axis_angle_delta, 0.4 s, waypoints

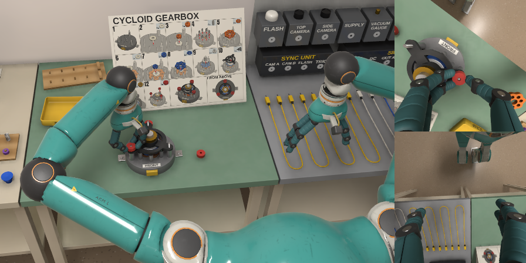R 346 -136 205, 0 0 -100, 0 100 0, 126, tips 0 -75 146, 12 74 147, -12 74 147. L 489 330 89, 2 -3 -100, -51 86 -3, 16, tips 0 17 145, 12 -17 146, -12 -15 146. Base. Camera -418 302 1081, 68 -12 -72, -13 -99 4

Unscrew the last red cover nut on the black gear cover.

right position: 0.0 0.0 0.0
left position: 0.1 0.0 0.2; rotation: 0.00 0.01 -1.00 40.6; gripper: 2.3; thumb: 0.0 0.3 0.0; index: 0.0 -0.3 0.0; middle: 0.0 -0.3 0.0
base: 0.1 -0.1 0.0
